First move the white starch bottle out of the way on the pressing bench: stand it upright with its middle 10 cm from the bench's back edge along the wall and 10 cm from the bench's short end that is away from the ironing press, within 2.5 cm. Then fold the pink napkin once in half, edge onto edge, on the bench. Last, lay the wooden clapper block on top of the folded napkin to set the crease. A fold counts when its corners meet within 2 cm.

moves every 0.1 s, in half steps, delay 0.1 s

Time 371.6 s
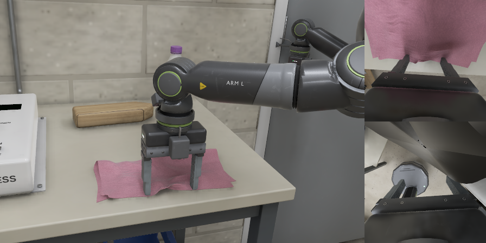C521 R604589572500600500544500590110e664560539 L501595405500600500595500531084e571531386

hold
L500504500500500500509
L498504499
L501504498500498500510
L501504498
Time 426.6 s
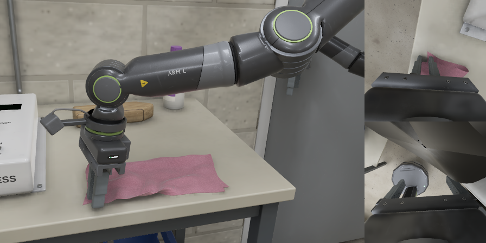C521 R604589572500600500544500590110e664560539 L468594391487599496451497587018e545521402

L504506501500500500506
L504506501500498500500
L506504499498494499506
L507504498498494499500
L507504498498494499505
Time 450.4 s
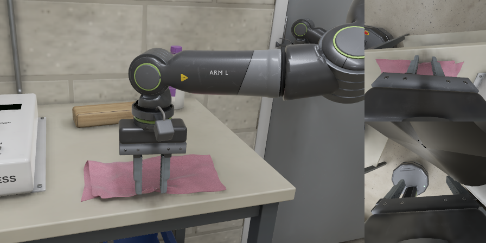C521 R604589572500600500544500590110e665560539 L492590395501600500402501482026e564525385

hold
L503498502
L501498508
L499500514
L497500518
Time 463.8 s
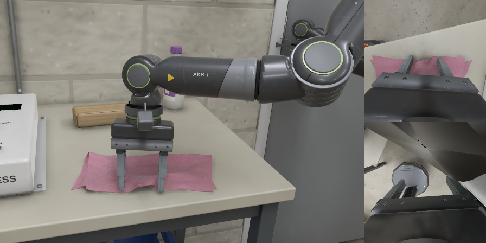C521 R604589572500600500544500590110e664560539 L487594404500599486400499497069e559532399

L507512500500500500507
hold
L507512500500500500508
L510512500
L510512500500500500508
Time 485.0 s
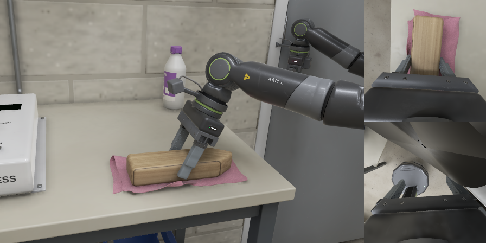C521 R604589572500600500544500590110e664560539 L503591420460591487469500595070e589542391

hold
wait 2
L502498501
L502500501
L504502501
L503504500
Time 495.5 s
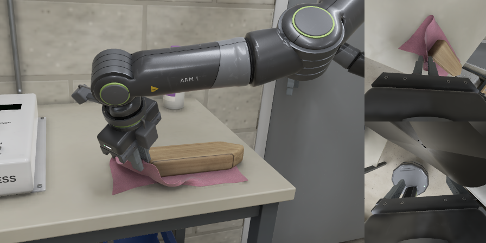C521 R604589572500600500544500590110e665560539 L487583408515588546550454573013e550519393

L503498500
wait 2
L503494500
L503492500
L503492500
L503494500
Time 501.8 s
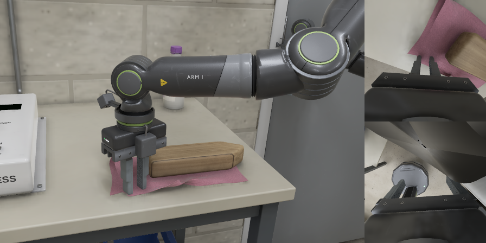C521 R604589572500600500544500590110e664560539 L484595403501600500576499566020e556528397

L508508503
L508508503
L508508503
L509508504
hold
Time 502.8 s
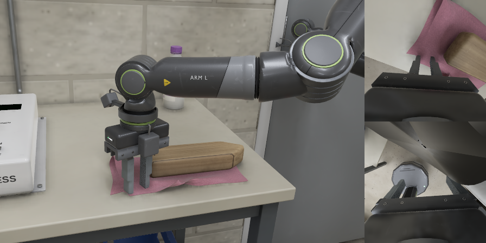C521 R604589572500600500544500590110e664560539 L485595404499600499576501565025e557529396

L509508504
L511508506
hold
L508508503
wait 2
L507508500500500500506
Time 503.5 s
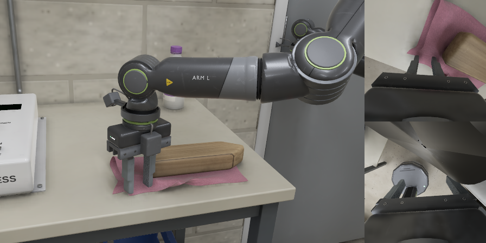C521 R604589572500600500544500590110e664560539 L485595405499600499576501565033e558530396

L509508502
L510508503498504499500
L510508503498508499500
hold
L507508500501504498500
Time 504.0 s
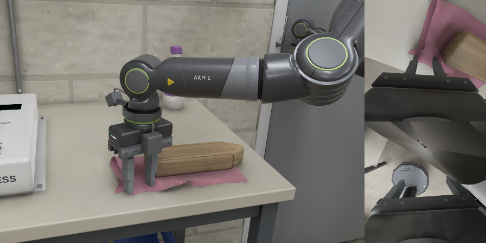C521 R604589572500600500544500590110e664560539 L486594405498600499577502563037e559530396

hold
L507508500
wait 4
L507508500498500499506
hold
L507508500500500500500
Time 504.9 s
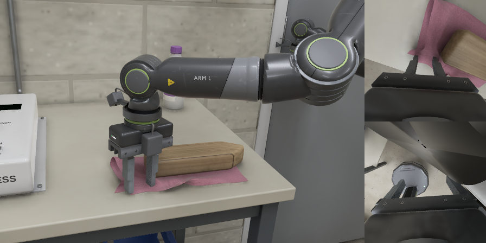C521 R604589572500600500544500590110e664560539 L486594405499600499578502562037e559530396

hold
hold
hold
L507508500498500499505
L507508500498504499500
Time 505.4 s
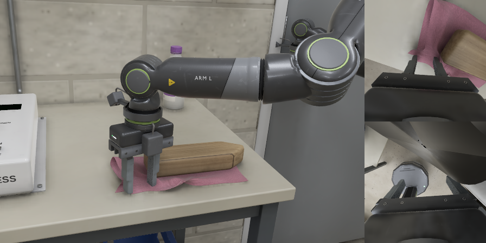C521 R604589572500600500544500590110e664560539 L486594405498600499578502562042e559530395

L510508500500508500500
L512508501500508500500
L513508500498508499500
hold
hold
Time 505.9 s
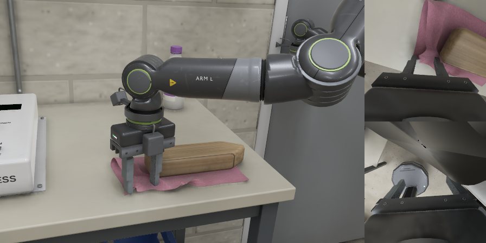C521 R604589572500600500544500590110e664560539 L487595405499600500582501557046e560530395

hold
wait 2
L506504499495500506500
L506502499492500511500
L507500500489500514500
L506498499488500516500
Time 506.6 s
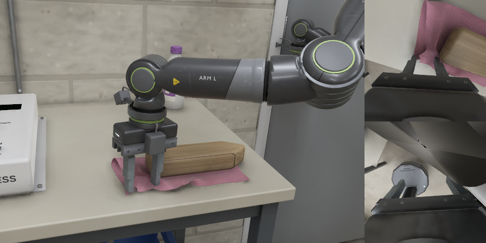C521 R604589572500600500544500590110e664560539 L487594405495600497582506557046e562531394

L498500496492502511500
L490502493
L486504489
L481504488
L480504490
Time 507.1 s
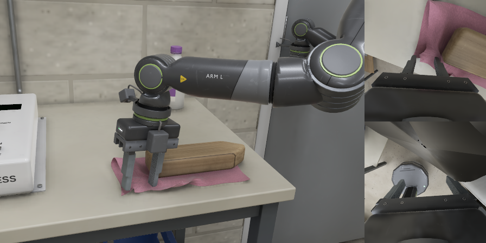C521 R604589572500600500544500590110e664560539 L485593404488599492582515556047e563531393

L483502490
L489494492
L496484495500498500481
L501480498502490497500
L504484501505480494500
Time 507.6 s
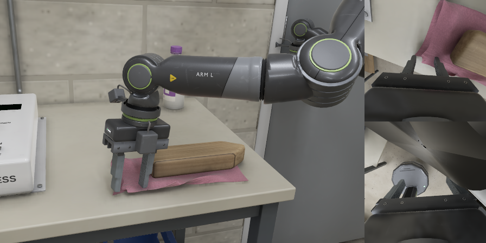C521 R604589572500600500544500590110e664560539 L481592402489599492581514556047e560530394

L506488502506476492500
L504488501506474495500
L504486501508472493500
L506486499508472493500
L504488501506478495500
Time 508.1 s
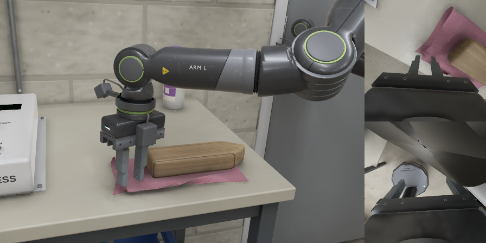C521 R604589572500600500544500590110e665560539 L482589402496600497567505574028e557527394

L504492501504482495500
L504494501502490497500
hold
hold
L502498501500500500500
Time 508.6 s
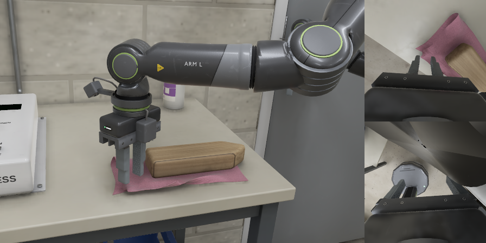C521 R604589572500600500544500590110e665560539 L482587402500600500557500582028e555525394

hold
hold
L503508502500510500500
L502516501500518500500
L502522501499516502500
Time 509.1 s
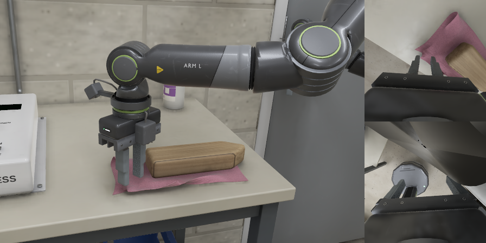C521 R604589572500600500544500590110e665560539 L482589402501600500561499580028e555526395

L502524501499510502500
L504524501
L502518501500502500495
L504508501
L508504503500500500490
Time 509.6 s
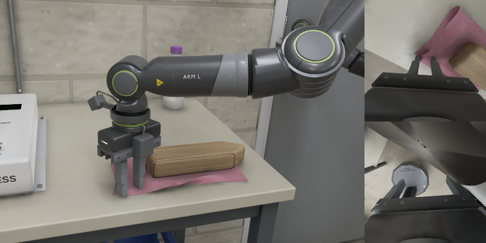C521 R604589572500600500544500590110e665560539 L482595402500600500566500575028e554528398

L508504503
L509504504500500500490
L508504503499500502493
L508504503
L506504502498498499500
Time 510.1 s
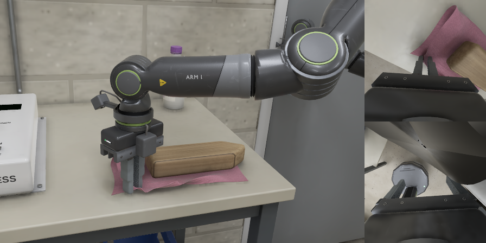C521 R604589572500600500544500590110e664560539 L483595403499600500566500575012e555528397

hold
hold
L508504503500500500496
L509504504
L508504503
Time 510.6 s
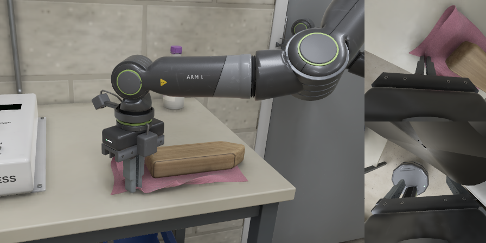C521 R604589572500600500544500590110e664560539 L483595404500600500566500575005e556529397

hold
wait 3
L502504497498500499511
L499504494497500500521
L497504490
L496504489499500502530
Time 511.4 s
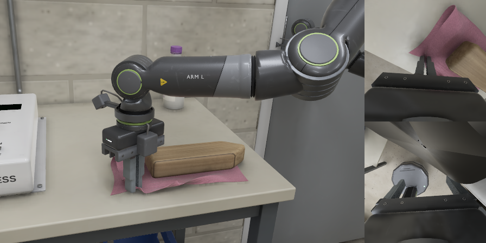C521 R604589572500600500544500590110e664560539 L483595404499600499566501575006e556529397

L496504492
L498504493
hold
hold
hold
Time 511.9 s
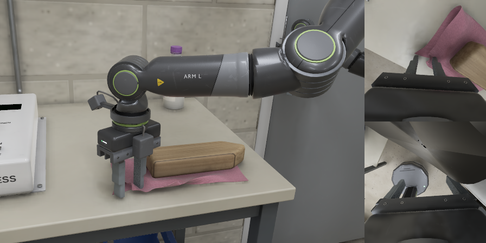C521 R604589572500600500544500590110e664560539 L482594402499600499566501575036e554528398

L502488497500498500492
L503472500501498498500
L504464501
L508468503
L508480503
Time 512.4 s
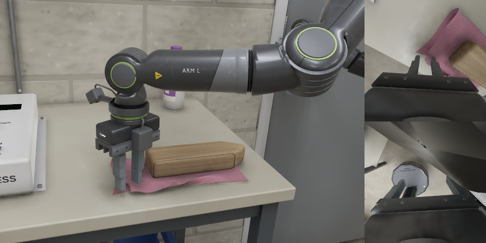C521 R604589572500600500544500590110e664560539 L481590401500600500566500576028e555526396

hold
hold
hold
hold
hold
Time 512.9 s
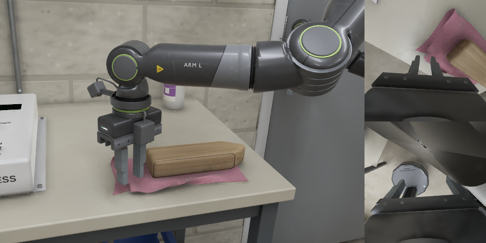C521 R604589572500600500544500590110e665560539 L482588402500600500566500576028e555526395

L503500502494508505488
L503502502489514512500
L502504504485516516500
L503508502485516516500
L502514501488510513500
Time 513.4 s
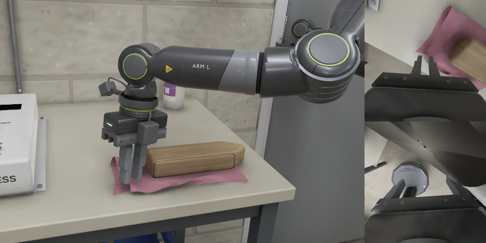C521 R604589572500600500544500590110e665560539 L482589402491599491572513568016e558528394

L500516500490506510500
L501518498493502510500
L501516498495500506500
L500508500498500503500
L503504500499500502500
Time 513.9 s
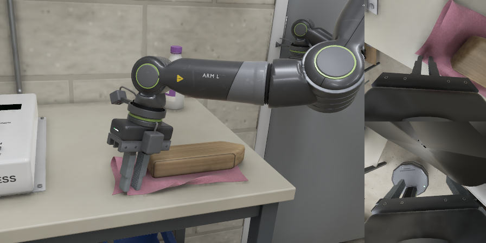C521 R604589572500600500544500590110e665560539 L482593402482597484573524564016e563532395

L503504500
hold
L503504500501500498497
L503506500508500489500
L503508500516498479500
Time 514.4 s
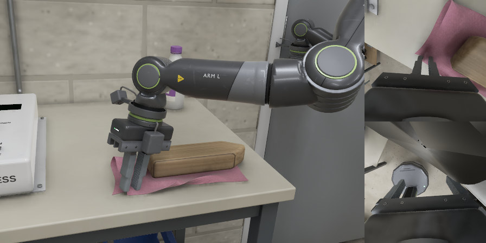C521 R604589572500600500544500590110e664560539 L482594402483597486574522564016e563532395

L504510501518498476500
L504510501519500479500
L503512500512500487500
L504514501504500495506
L504514501
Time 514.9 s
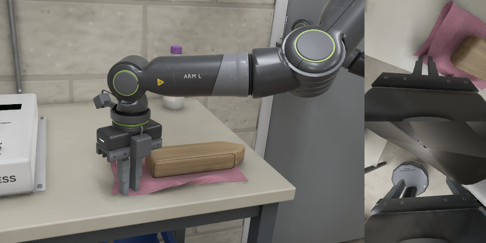C521 R604589572500600500544500590110e664560539 L482595402499600500575501566013e554528398

hold
hold
hold
hold
L506514502501500498506
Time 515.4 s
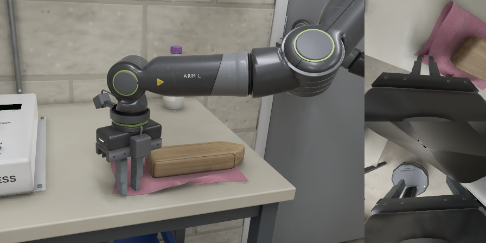C521 R604589572500600500544500590110e664560539 L481595402499600499576501565018e554528398

hold
hold
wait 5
L507506500
L507496500
L504480501500496500500
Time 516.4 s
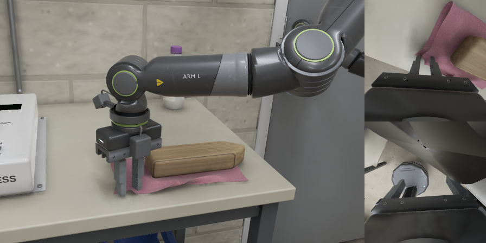C521 R604589572500600500544500590110e664560539 L482595402500600500576500565024e554527398

L504466501500490500488
L506470499500480500500
L504484501500472500500
L503494500500468500500
L502496501500466500500
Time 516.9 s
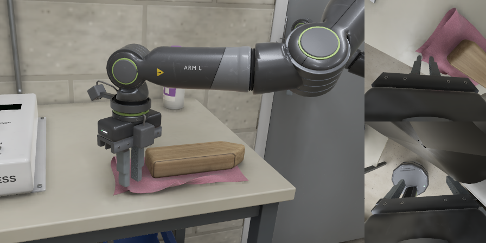C521 R604589572500600500544500590110e665560539 L482589402500600500563500577013e555526395

L503498500500466500500
L503498500500468500500
L504498501500468500500
L504496501500468500500
L503498500500468500500
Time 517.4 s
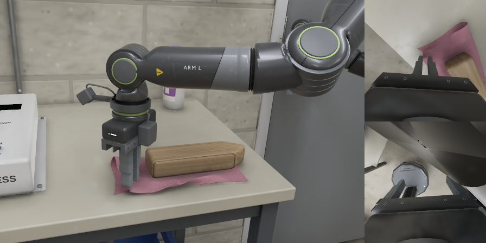C521 R604589572500600500544500590110e665560539 L482589402500600500536500593012e555526395

L503498500500468500500
L504498501500470500500
L504498501500476500500
L503496500500488500500
hold
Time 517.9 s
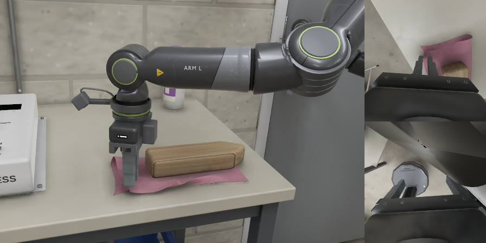C521 R604589572500600500544500590110e665560539 L482590401500600500510500600012e555526395

L502498501
hold
hold
L504508501499506502500
L506518499499510502500
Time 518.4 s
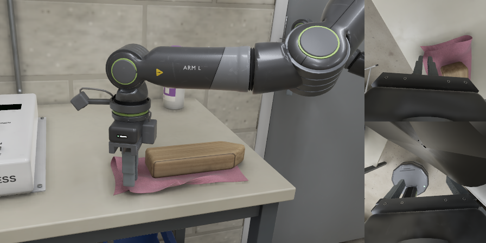C521 R604589572500600500544500590110e665560539 L482590401500600500510500599012e555526395

L506520499499508502500
L502516501
L502508501
hold
hold
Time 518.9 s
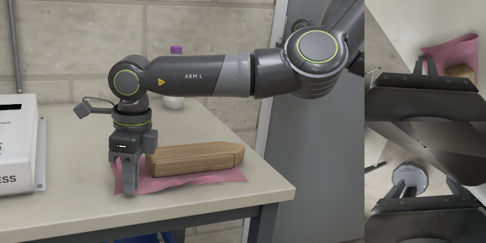C521 R604589572500600500544500590110e665560539 L482594401499600499515501599012e555528397

L504500501
hold
L502508501503500500500
L502516501503500500504
L504516501
L504516501501500498507
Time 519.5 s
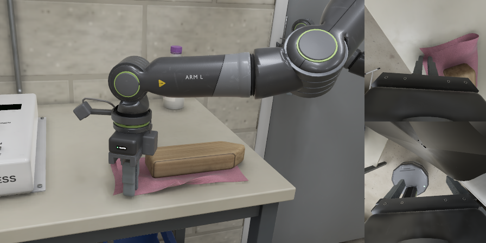C521 R605589572500600500544500590110e665560539 L482595401499600500515500599012e555527397

L503516500501500498500
hold
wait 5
L504516501500500500507
L503516502500500500510
hold
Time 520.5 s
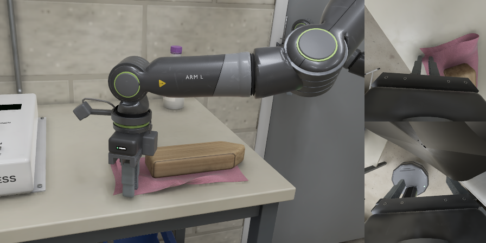C521 R604589572500600500544500590110e664560539 L482595401499600501515500599017e554527397

hold
hold
L506516502
hold
hold
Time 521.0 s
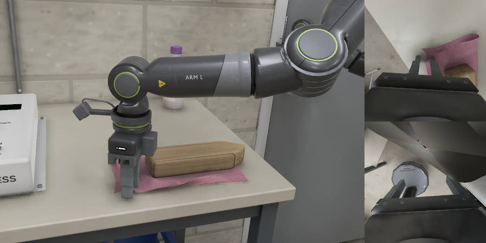C521 R604589572500600500544500590110e664560539 L482595401499600501515499599026e554527397

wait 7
L506506502
L506496502
L506478502498502499500
L509462502497506500518
L516464505497516500500
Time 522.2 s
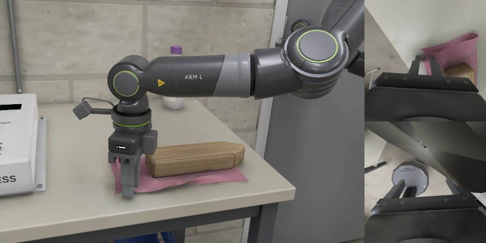C521 R604589572500600500544500590110e664560539 L482593401500600501516499599027e555527396

L524478508500528500500
L526490509500534500500
L526496509500534500500
L526498509500534500500
L527498508500534500500
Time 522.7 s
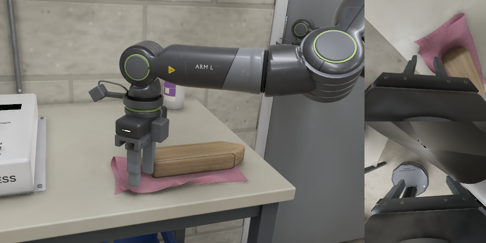C521 R604589572500600500544500590110e665560539 L488588403499600500540500592045e560527391

L526498509500534500500
L527498511500532500500
L527498511500532500500
L526500509500534500500
L526498509500534500500
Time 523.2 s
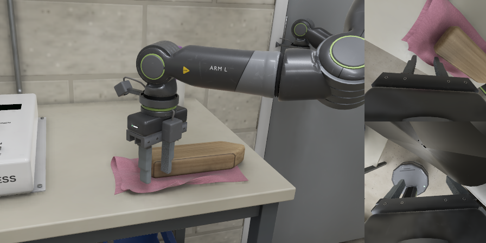C521 R604589572500600500544500590110e665560539 L494588406499600500567500574045e566528387

L526498509500534500500
L526498509500534500500
L527498508500532500500
L522498507500530500500
L518498506500524500500
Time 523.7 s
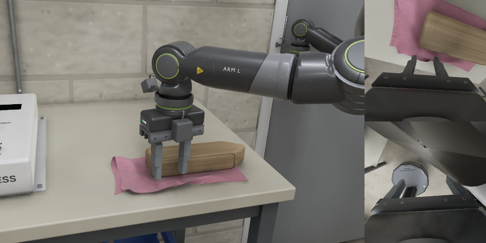C521 R604589572500600500544500590110e664560539 L501588408499600500587501549045e570529384

L512498504500514500500
hold
hold
hold
L516506499498502499535
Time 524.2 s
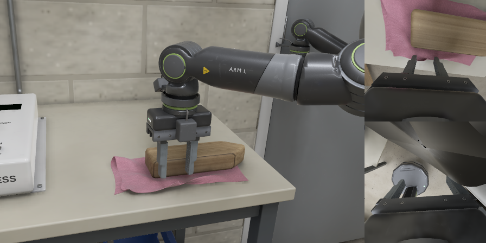C521 R604589572500600500544500590110e664560539 L503588409500600500593500538045e572529384

L526512499498506499500
L520508500
hold
L503500500
hold
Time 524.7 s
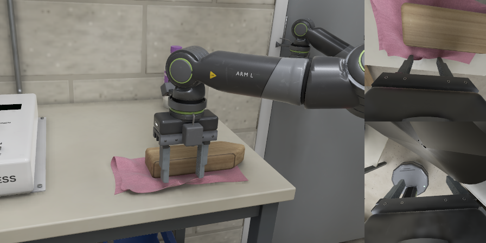C521 R604589572500600500544500590110e664560539 L506590409500600499594500535069e575530383

L504508498
L507516498
L506518495500498500500
L504514495500496500500
hold
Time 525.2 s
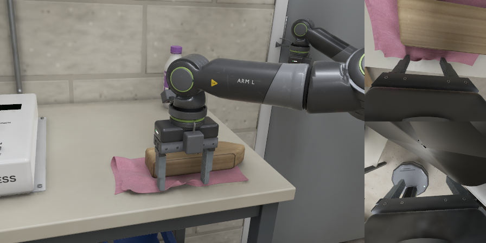C521 R604589572500600500544500590110e664560539 L507594408500600500593500536080e575531384

hold
L502498501
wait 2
L503506500
L503514500500500500505
L504516501
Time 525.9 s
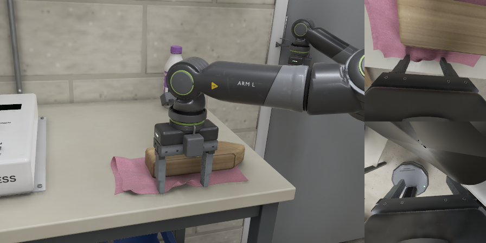C521 R604589572500600500544500590110e664560539 L507595407500600499593500537080e576531384

hold
hold
L504516501500500500505
hold
L506516499500500500506
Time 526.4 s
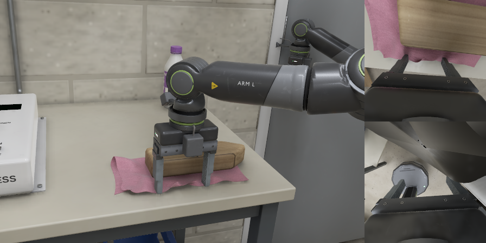C521 R604589572500600500544500590110e664560539 L507595408500600500593500536088e575532385

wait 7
L506516499500498500507
hold
hold
hold
hold
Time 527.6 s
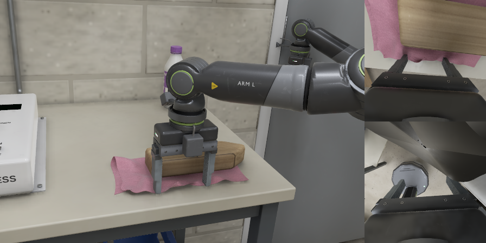C521 R604589572500600500544500590110e664560539 L507595408500600500593500536094e575532384

hold
L507516498498500499507
hold
hold
hold
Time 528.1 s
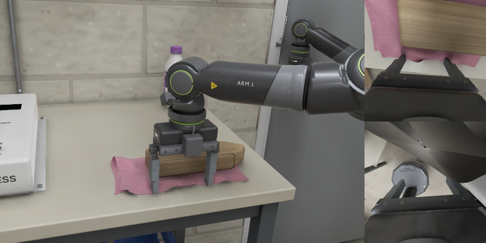C521 R604589572500600500544500590110e664560539 L507595408500600500593500536102e575532385

L507516498500498500506
hold
hold
hold
hold
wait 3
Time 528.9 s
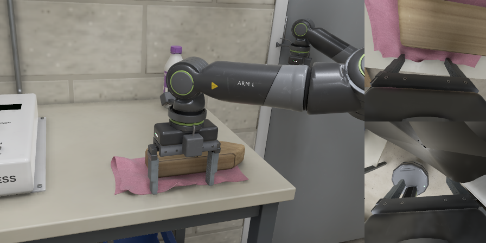C521 R604589572500600500544500590110e664560539 L507595408500600500593500537106e575532384

hold
hold
L506506499
L506496499
L504482498
L504466498500500500497
